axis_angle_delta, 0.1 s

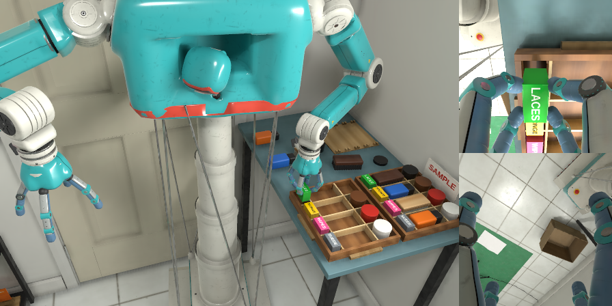R 354 -333 328, 0 0 -100, 0 100 0, 126, tips 0 -73 123, 72 0 123, 0 72 123, -72 0 123. L 89 259 73, 0 0 -100, -82 57 0, 34, tips 0 24 122, 23 0 122, 0 -24 122, -24 0 122. Base. Camera 918 -69 864, -79 10 -61, 12 99 0

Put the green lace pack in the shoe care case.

right position: 0.0 0.0 0.0; thumb: 0.0 0.0 0.0; index: 0.0 0.0 0.0; ring: 0.0 0.0 0.0
left position: -0.1 -0.1 -2.2; gripper: 2.0; thumb: 0.0 -0.5 -0.2; index: -0.8 0.0 -0.3; middle: 0.0 0.9 -0.3; ring: 0.9 0.0 -0.3
base: 0.0 0.0 0.0
